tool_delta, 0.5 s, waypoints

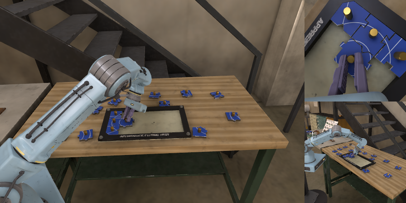R -139 560 710, -38 79 -48, -79 -1 62, 13. Base. Camera 594, -2 56 83, 100 3 0

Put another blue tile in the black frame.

R501500499500500500517 B500500500
